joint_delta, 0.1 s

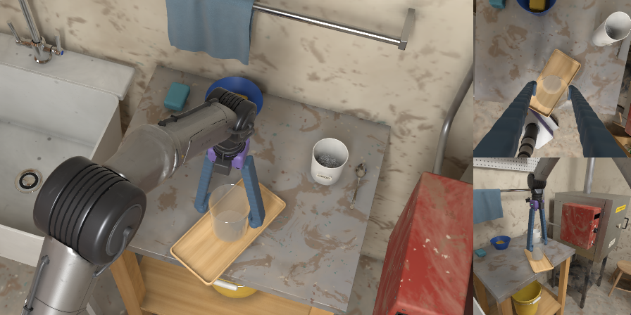R joints 59 39 89 -1 52 -13, 421 -652 120, -1 -1 -100, -71 -71 1, 108. Torso joints 230. Camera -222 -311 1634, 44 -24 -87, -46 -89 1

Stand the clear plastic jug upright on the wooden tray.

R502508507505483495490
